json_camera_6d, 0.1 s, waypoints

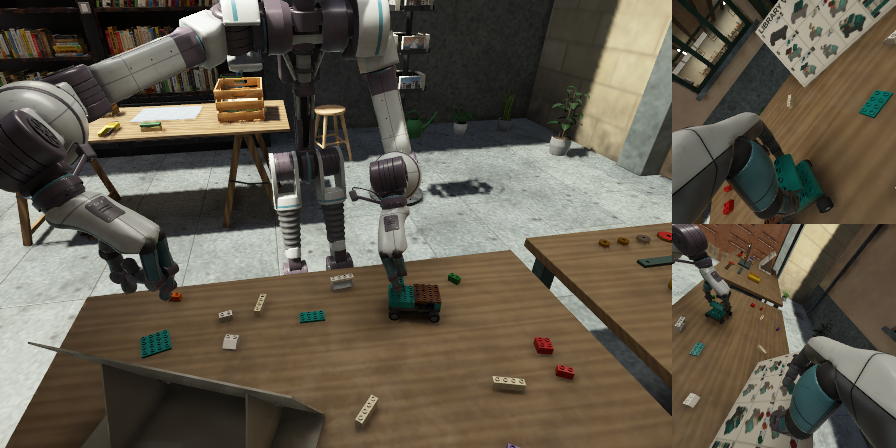R -300 99 624, 1 86 52, 96 13 -23, 26, tips 22 26 153, 22 90 155, 9 54 92. L 152 129 978, 25 85 47, 10 -50 86, 37, tips 22 -19 153, 21 -96 154, 9 -56 79. Base. Camera 723, -1 -86 -52
{"right": {"position": [-0.300, 0.099, 0.624], "rotation": [0.263, -0.498, 0.826, 0.965, 0.131, -0.228], "gripper": 0.026, "thumb": [0.022, 0.026, 0.153], "index": [0.022, 0.090, 0.155], "middle": [0.009, 0.054, 0.092]}, "left": {"position": [0.152, 0.129, 0.978], "rotation": [-0.964, 0.162, 0.212, 0.103, -0.504, 0.858], "gripper": 0.037, "thumb": [0.022, -0.019, 0.153], "index": [0.021, -0.096, 0.154], "middle": [0.009, -0.056, 0.079]}, "base": [0.000, 0.000, 0.000]}

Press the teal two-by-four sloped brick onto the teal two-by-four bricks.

{"right": {"position": [-0.300, 0.101, 0.625], "rotation": [0.273, -0.496, 0.825, 0.962, 0.135, -0.237], "gripper": 0.025, "thumb": [0.022, 0.026, 0.153], "index": [0.022, 0.090, 0.155], "middle": [0.009, 0.054, 0.092]}, "left": {"position": [0.150, 0.138, 0.986], "rotation": [-0.963, 0.174, 0.207, 0.089, -0.519, 0.850], "gripper": 0.021, "thumb": [0.025, -0.055, 0.145], "index": [0.027, -0.062, 0.147], "middle": [0.009, -0.056, 0.079]}, "base": [0.000, 0.000, 0.000]}
